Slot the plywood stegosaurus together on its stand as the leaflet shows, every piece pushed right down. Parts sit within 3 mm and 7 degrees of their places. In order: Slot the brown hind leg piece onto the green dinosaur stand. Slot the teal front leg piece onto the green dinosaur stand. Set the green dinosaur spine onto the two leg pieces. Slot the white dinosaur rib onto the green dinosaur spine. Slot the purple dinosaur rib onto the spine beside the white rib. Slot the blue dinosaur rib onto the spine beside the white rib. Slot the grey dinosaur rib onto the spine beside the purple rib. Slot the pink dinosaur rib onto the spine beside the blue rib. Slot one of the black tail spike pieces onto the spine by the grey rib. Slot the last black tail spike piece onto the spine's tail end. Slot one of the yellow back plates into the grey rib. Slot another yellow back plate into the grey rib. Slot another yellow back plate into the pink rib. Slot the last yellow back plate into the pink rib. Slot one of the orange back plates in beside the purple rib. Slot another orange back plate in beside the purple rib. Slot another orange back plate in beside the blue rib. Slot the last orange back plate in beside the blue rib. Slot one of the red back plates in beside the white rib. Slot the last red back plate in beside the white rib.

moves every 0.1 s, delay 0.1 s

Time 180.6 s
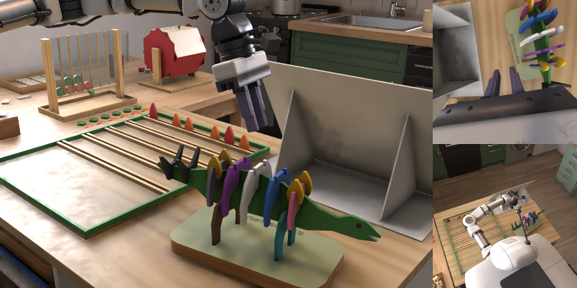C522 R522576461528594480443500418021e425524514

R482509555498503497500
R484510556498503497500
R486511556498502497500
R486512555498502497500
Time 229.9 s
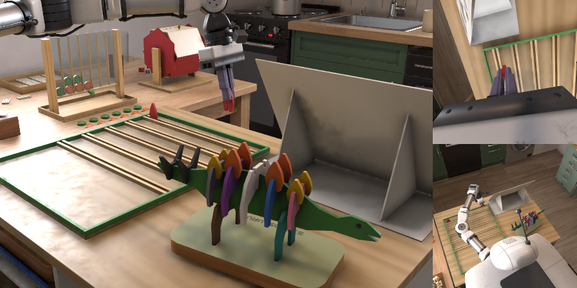C522 R512583533518597485435501424005e414529520

R501474447499498500500
R501478445499497500500
R502482444
R503484444500498500500
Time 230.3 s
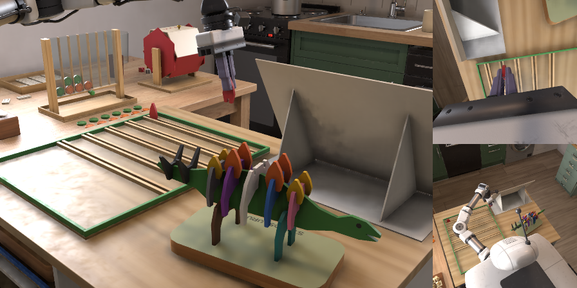C522 R512572511519597485438500422005e411522520

R505485444500498500500
R505486444499497500500
R506487444
R507489444500498500500
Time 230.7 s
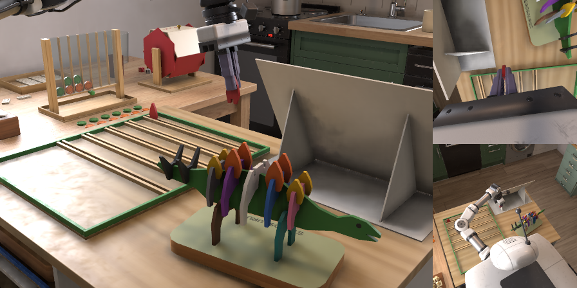C522 R514565488520597486440500420005e415517518

R507491443500498500500
R505492442500497500500
R504494442499497500500
R504497441499498500500
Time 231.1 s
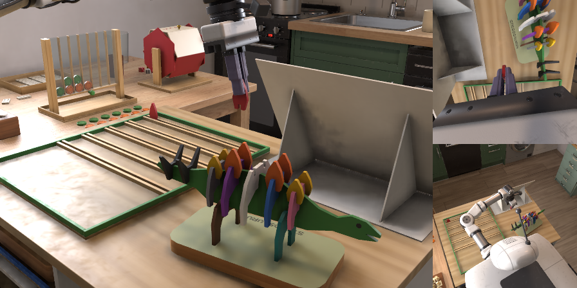C522 R516561465520597487443500418005e424512512

R504500442500498500500
R504503443500498500500
R504507447500497500500
R503512452e526503479
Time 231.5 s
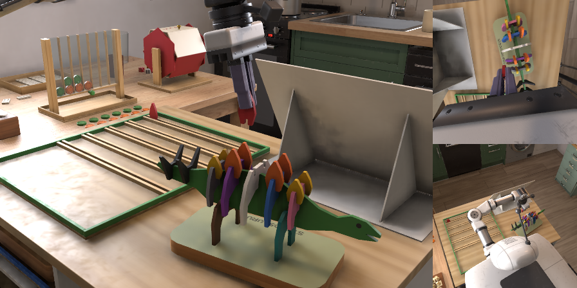C522 R518561441520597487446500416005e435508504

R503516462500498500500
R502519476
R502517489
R501511497
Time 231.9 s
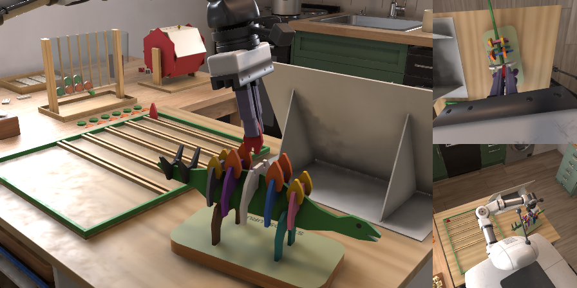C522 R519567425520597488448500414005e444510496

R500506499
hold
R500501500
hold
